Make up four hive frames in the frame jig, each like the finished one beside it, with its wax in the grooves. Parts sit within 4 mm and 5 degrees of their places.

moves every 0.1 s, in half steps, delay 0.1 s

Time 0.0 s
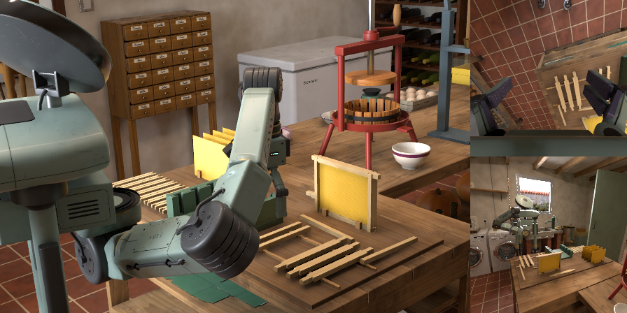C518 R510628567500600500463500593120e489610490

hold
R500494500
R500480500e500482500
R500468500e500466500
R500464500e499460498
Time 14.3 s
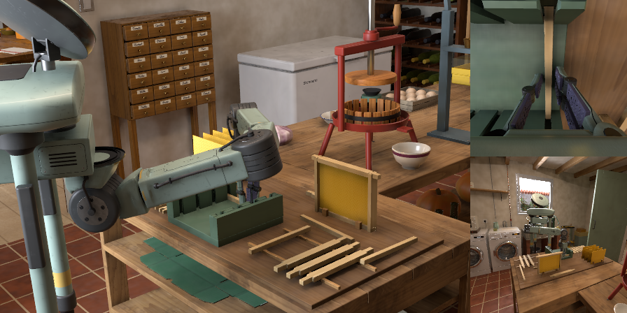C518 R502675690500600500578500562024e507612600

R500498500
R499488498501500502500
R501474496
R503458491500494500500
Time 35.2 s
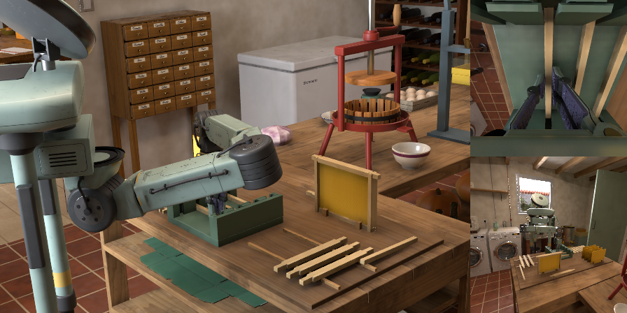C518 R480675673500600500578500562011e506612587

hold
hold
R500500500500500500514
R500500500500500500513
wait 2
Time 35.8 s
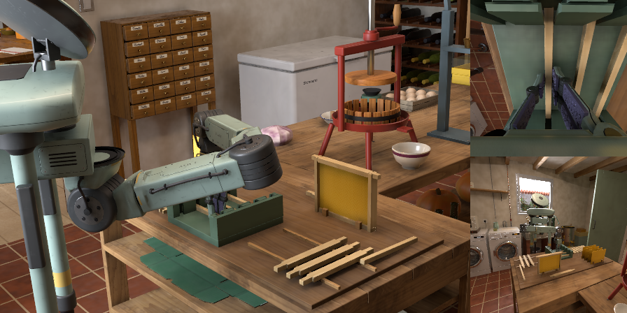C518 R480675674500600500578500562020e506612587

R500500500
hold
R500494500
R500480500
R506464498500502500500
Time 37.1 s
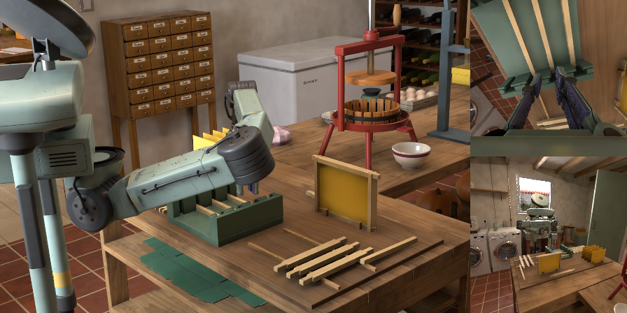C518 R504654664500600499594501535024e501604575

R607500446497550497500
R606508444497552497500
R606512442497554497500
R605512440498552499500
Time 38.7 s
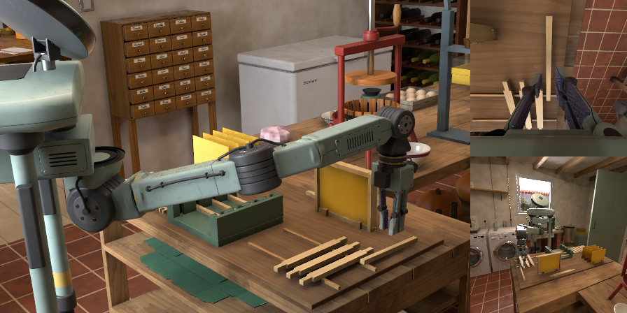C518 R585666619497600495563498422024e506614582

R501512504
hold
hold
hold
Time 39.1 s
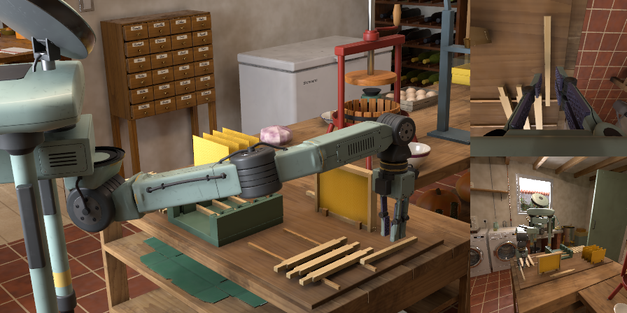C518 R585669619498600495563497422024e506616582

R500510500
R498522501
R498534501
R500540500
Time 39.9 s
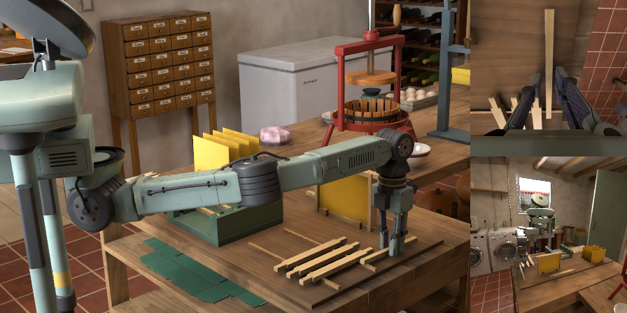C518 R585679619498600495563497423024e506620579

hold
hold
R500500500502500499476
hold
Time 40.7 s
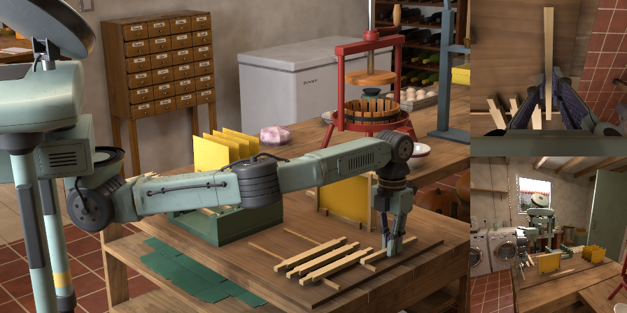C518 R585679619498600496563498422012e506620579

hold
hold
R500484500
R498470499500498500500
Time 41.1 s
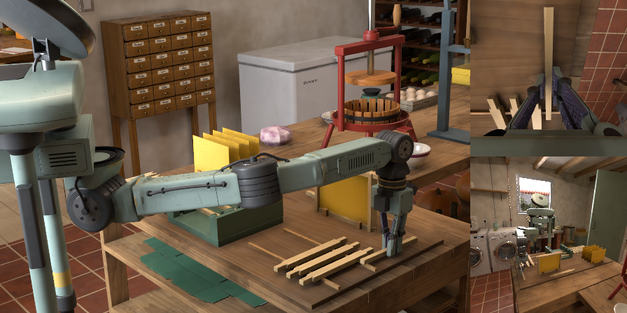C518 R585678619498600496563498422011e506620579

R481460500500494500500
R459460502500490500500
R427462508500482500500
R399468512501474502500
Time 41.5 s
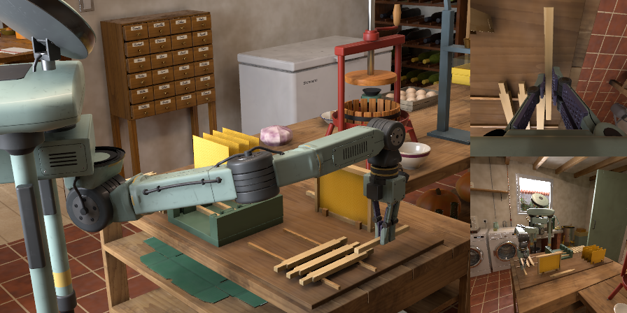C518 R576670620500600495569497428011e502613571

R383472515501468504500
R378478519501464504500
R380480524501462504500
R382482530502458506500e475494460
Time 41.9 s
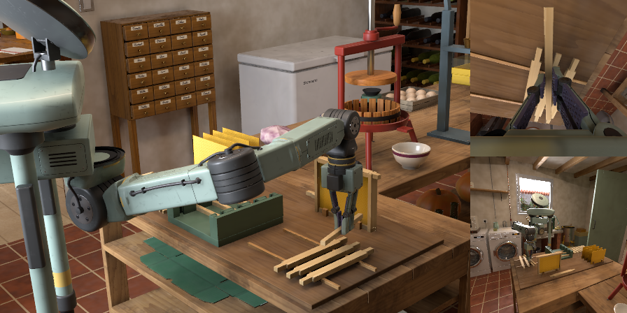C518 R551665625501600496585497448011e494607556

R385478533502454506500
R390474538501452504500
R388468543501448504500
R389466547501448504500
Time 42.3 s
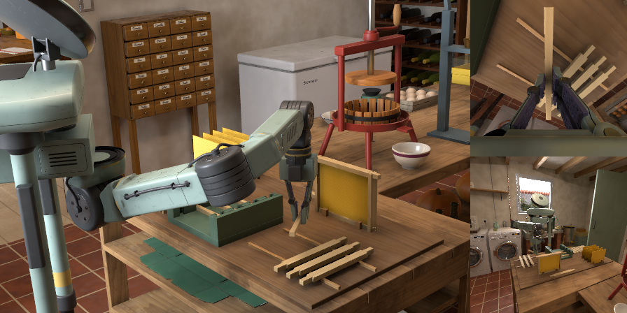C518 R526659633501600497598498481011e490605552

R388466549503448503500
R389466549503448503500
R390468551501448504500
R391474552501450504500
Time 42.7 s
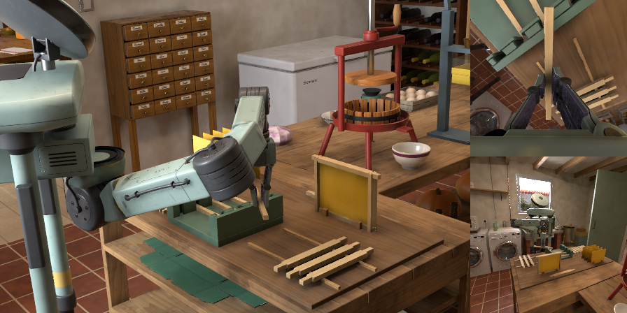C518 R503652643501600498598499520011e491602555

R392484558501454504500
R394492564503456503500
R393502568502458501500
R400510564502464501500
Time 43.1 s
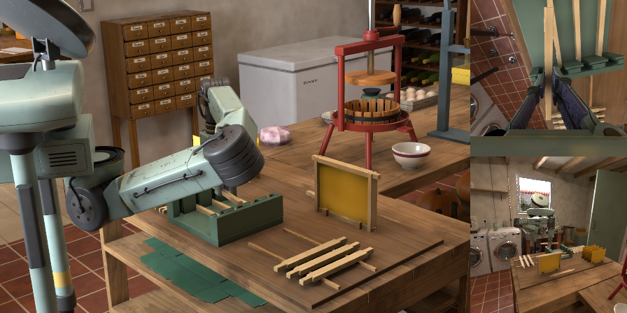C518 R480650656501600499587499550011e497599568

R423524549501472504500
R451536532501482504500e525526553
R476536518502492501500e526544530
R492530507e519540515
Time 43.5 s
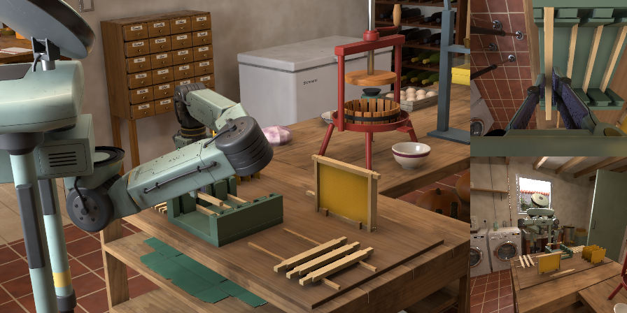C518 R469656664500600500579500562011e500600579

R499518502
R501508502
hold
hold
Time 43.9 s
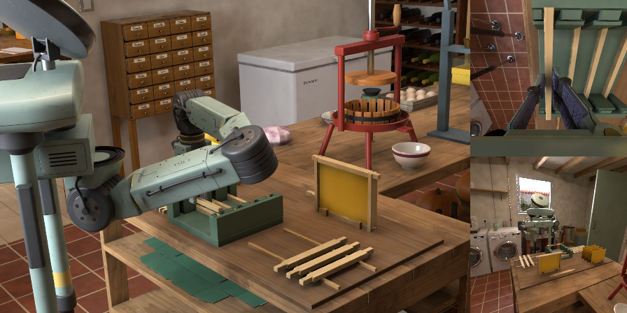C518 R468659664500600500578500562011e503605581

hold
R503504503
R504508505
R504510505
R501512502500498500500
R500512500
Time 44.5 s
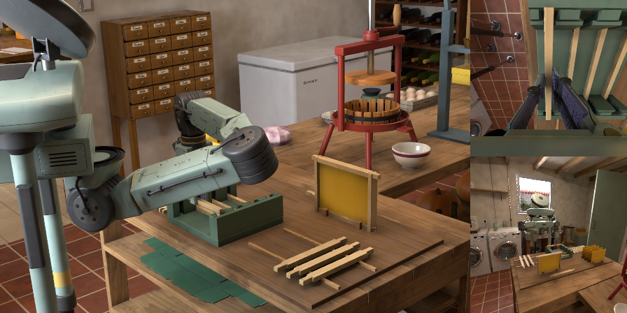C518 R469660665500600500578500562011e503606581

R500510500
R500506500
hold
hold
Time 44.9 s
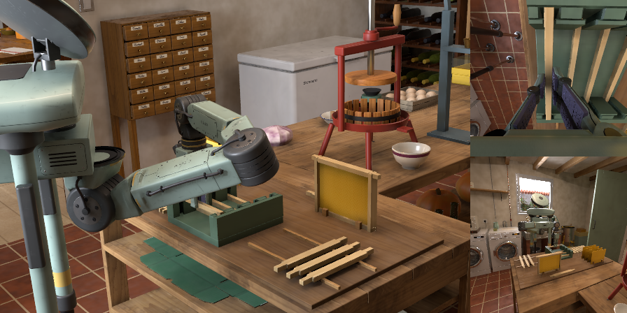C518 R469662665500600500578500563011e504607582

R500510500
R500522500
R502534499
R502542499
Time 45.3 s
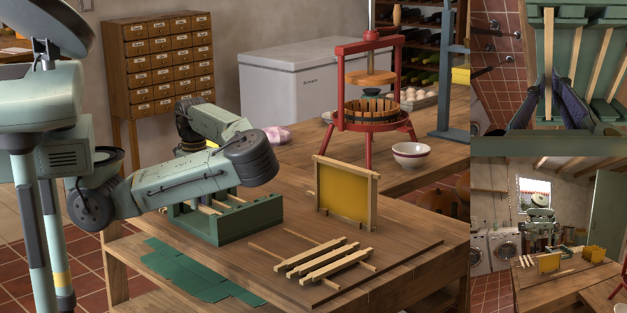C518 R469666665500600500578500563011e504609582

R502542499
R502538501
R502528501
R501518502
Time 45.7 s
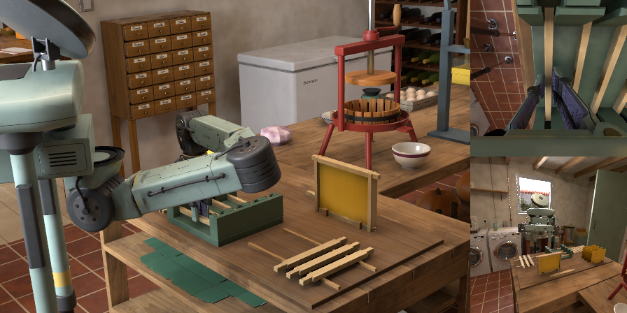C518 R469673665500600500578500562011e505611582

hold
R501506502
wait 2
R500500500
hold
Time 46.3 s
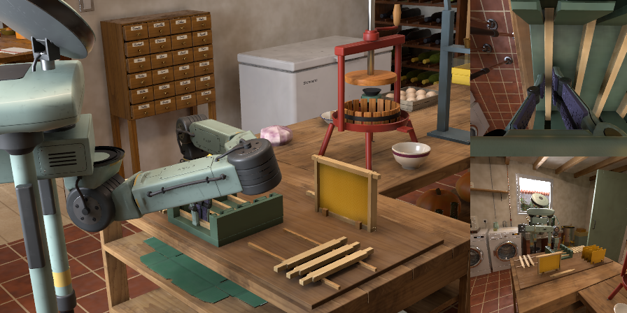C518 R469675665500600500578500562011e505612582

hold
hold
R501500502500500500515
R501500502500500500513
hold
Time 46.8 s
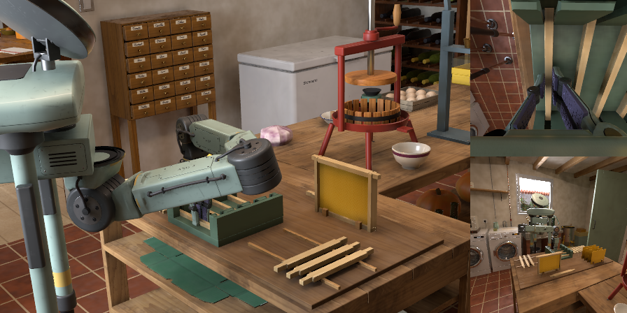C518 R469675665500600500578500562012e505612582

hold
hold
R499502498
R499498498
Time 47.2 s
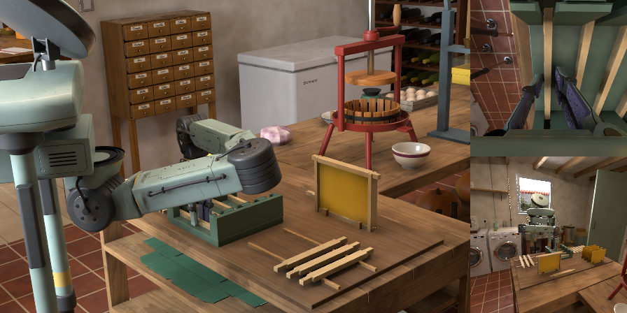C518 R469675665500600500578500562024e505612582

R499490498
R500472500
R498448501
R498430501
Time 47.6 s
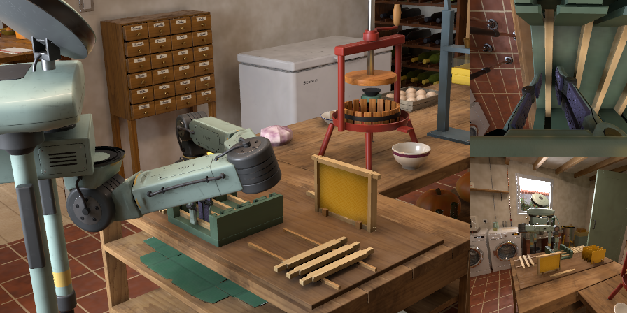C518 R469671665500600501578500562024e505609582

R500422500
R500430500
R500448500
R500466500
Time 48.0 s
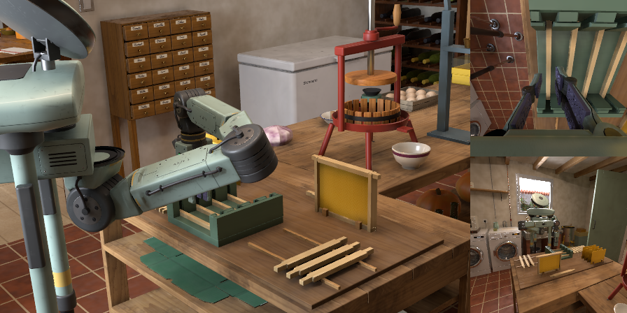C518 R469655665500600501578499562024e502603581

hold
R500496500
hold
hold
hold
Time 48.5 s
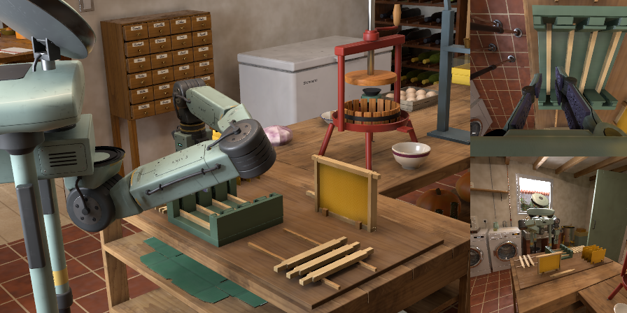C518 R469652665500600500578500562024e502602581

B498503500
B495507500
B491511500
B488514500
B486518500
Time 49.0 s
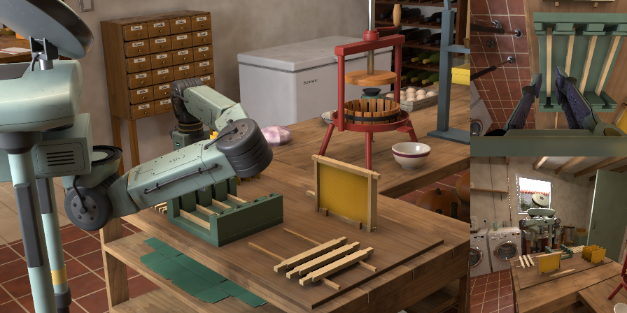C518 R466652668500600500578500562024e498602585

B484521501
B480525501
B478528500
B475531500
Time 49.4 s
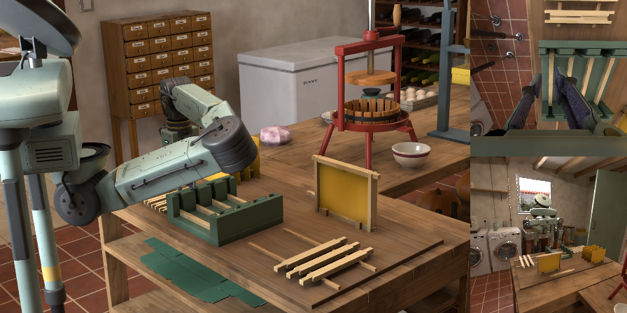C518 R458652675500600500578500563024e491602591

B474533501
B471536501
B470538501
B468540501
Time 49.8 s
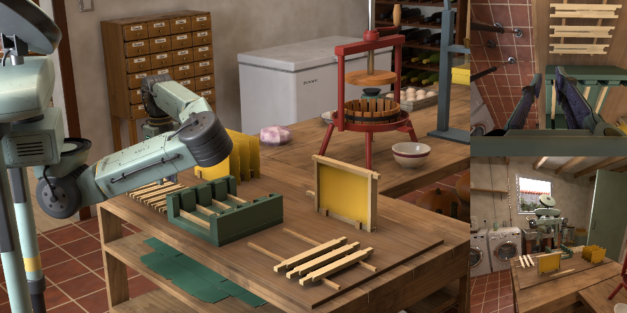C518 R442652689500600500578500563024e474602608

B467542501
B466544500
B466544500
B465544501
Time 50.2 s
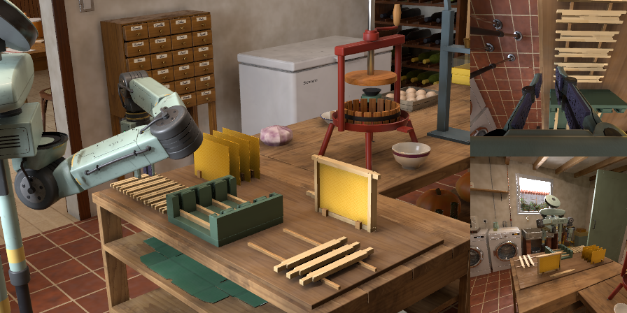C518 R427652703500600500578500563024e461602620

B464544501
B464545501
B465545501
B466543501
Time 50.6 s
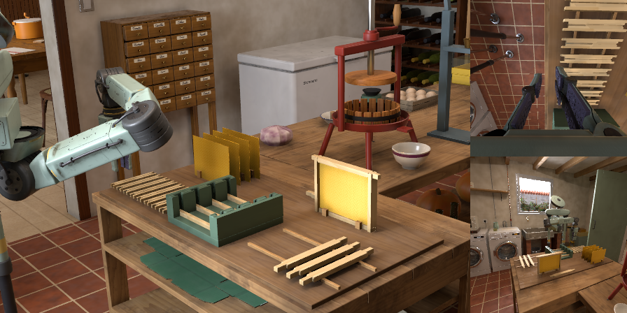C518 R406652722500600500578500563024e438602641

B467542501
B467541500
B469540500
B471537501
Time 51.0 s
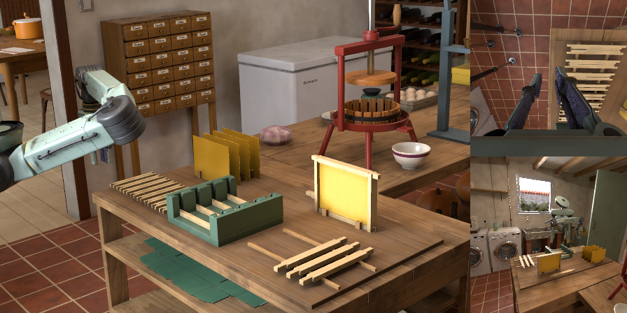C518 R391652736500600500578500563024e425602653

B472535501
B474532501
B476530500
B479527500
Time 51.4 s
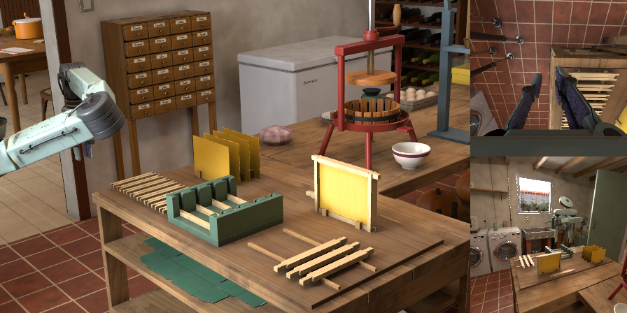C518 R374652751500600500577500563024e407602669

B481524500
B484520501
B487517501
B490513500
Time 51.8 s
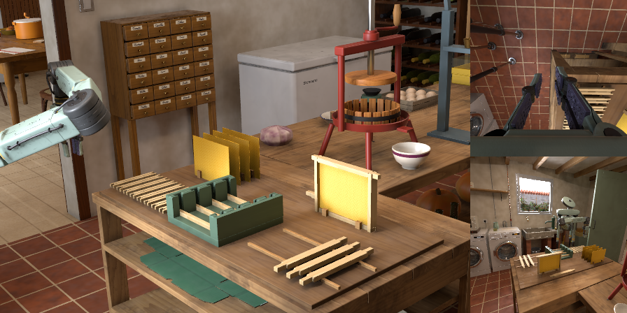C518 R365652759500600500577500563024e399602677

B493510500
B495506500
hold
hold
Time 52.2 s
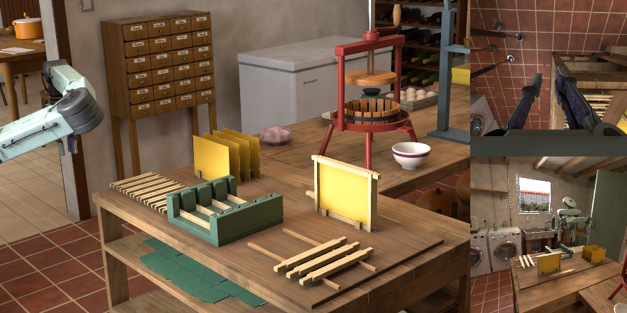C518 R362652762500600500577500563024e396602679

hold
hold
hold
R501488498
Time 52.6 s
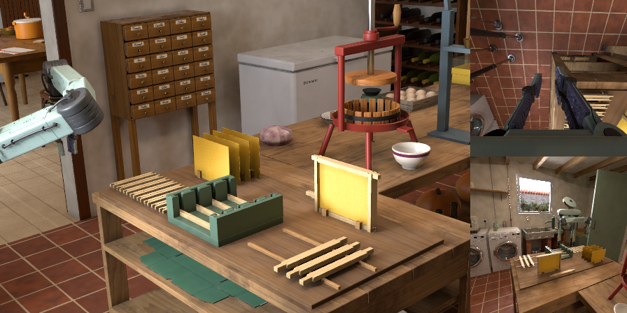C518 R362652762500600500577500563024e396602679

R505474496500502500500
R517468488502508499500
R531474478506516498503
R552486459508528500500
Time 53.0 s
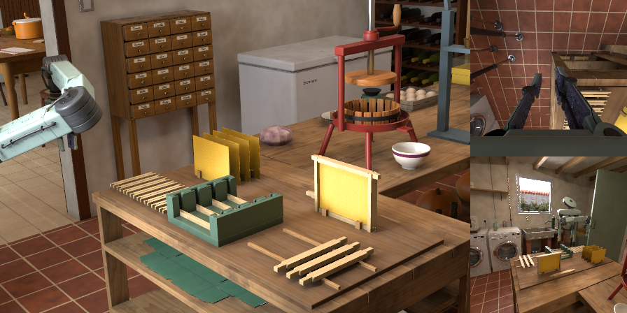C518 R363648761500600501579499562024e395601677

R571498445513538500500
R584508434515546500500
R590514431514550498500
R588516433514550498500
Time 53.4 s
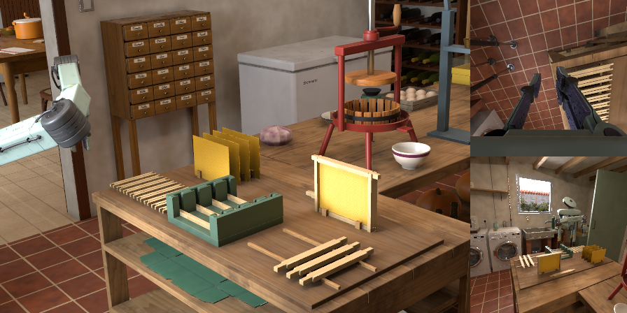C518 R380647748502599511594494534027e387608651

R590516433514550498500
R586514432514548498500
R589514429514550498500
R591512430514550498500
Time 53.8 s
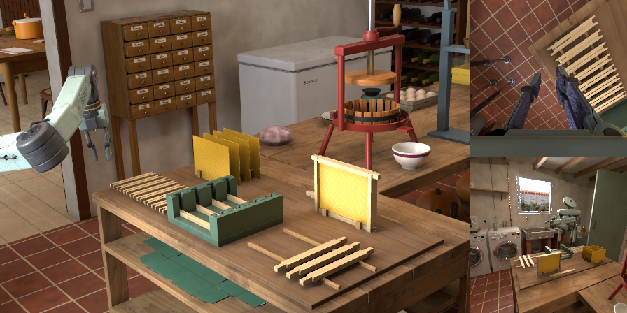C518 R396650735508598519600492501027e379615637

R594510431514550498500
R596510433513550496500
R595514433513550496500
R595516433516550497500
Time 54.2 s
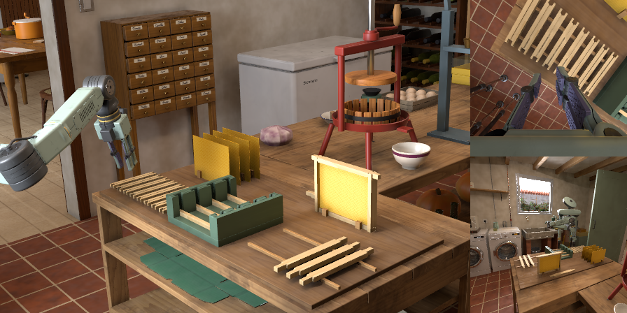C518 R419653718519595525591492460027e368622625

R596518431516550497500
R590522433514548498500
R580530440511544496500
R557540460508530498500e491534490
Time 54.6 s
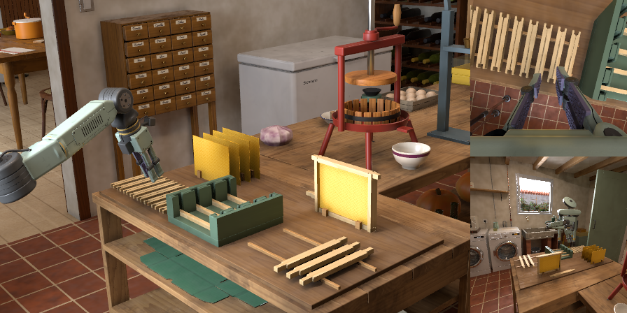C518 R436657705528592527574497432027e364627622

R535544477506518498500
R515538493
R504528499499504498500
R498518501
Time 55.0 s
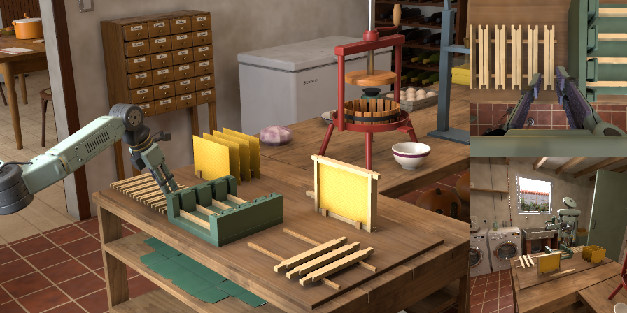C518 R445666698533591526562500422027e362633620

hold
hold
hold
R501512502
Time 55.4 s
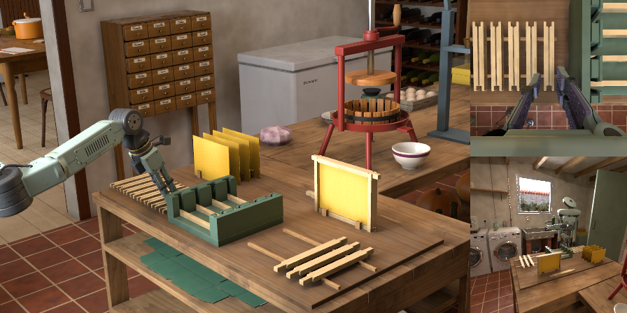C518 R445667698533591526561500421027e362634620

R502526501
R502540501
R501546502
R501538502
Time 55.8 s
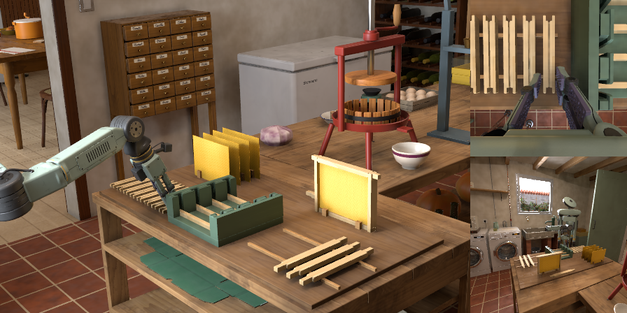C518 R445675699533591526561500421027e362638620

R500524500
R500514500
R500506500
R500504500
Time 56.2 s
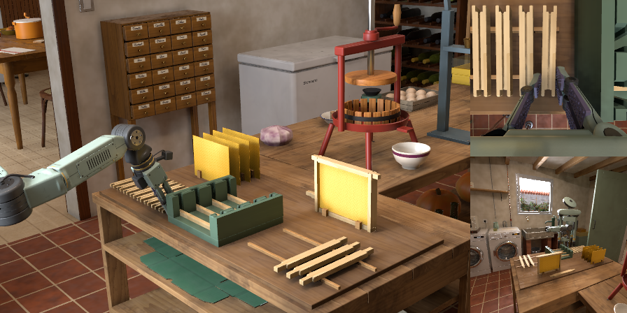C518 R445678699534591526561500421027e362639620

R500504500500498500473
hold
hold
hold
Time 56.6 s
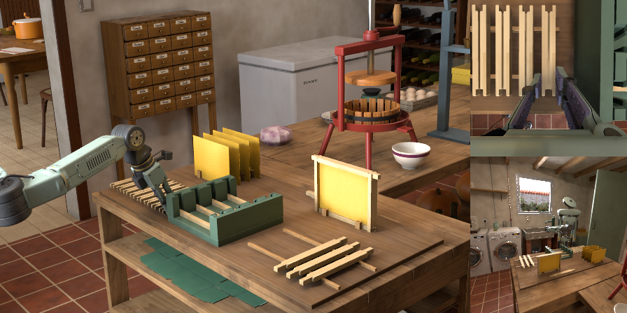C518 R445678698534590526562499422024e361640620

hold
hold
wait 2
R499488502
R499470502
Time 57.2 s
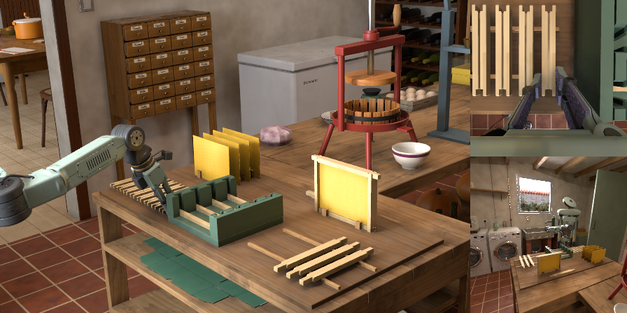C518 R445677699533591526562500422023e362639620

R502444501494496502500
R509426501484490503500
R520410502471480502500
R530404501463474503500
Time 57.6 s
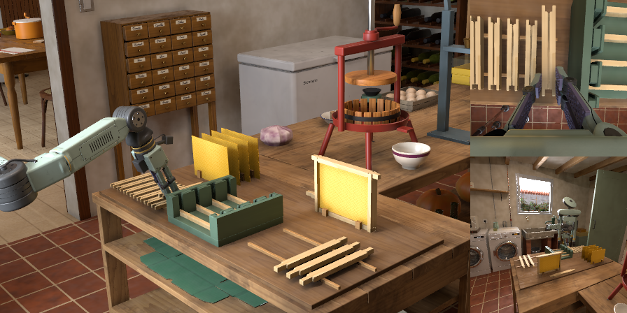C518 R447662699530594518568492427023e367626624

R539408498458470505500
R547420496458470505500
R555434489457470503500
R562444479455470503500
